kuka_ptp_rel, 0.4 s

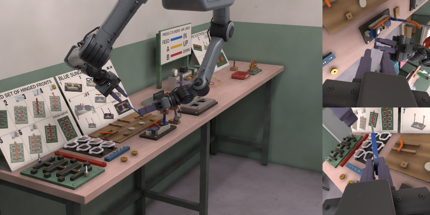R joints 10 33 -95 75 42 14 55, 300 -51 123, 64 71 -29, 65 -71 -27, 12. L joints 26 26 -51 81 -70 -9 85, 350 25 202, -23 -65 -72, -39 -62 68, 22. Torso joints 711. Base. Camera -836 1622 776, 50 -81 -30, -85 -52 -1

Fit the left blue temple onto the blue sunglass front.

R: PTP_REL {A1 -0.11, A2 -0.13, A3 -0.09, A4 -1.03, A5 0.37, A6 2.51, A7 0.21}
R: GRIP(2.3)
L: PTP_REL {A1 -0.19, A2 -2.61, A3 -1.11, A4 -3.66, A5 1.62, A6 0.03, A7 -1.10}
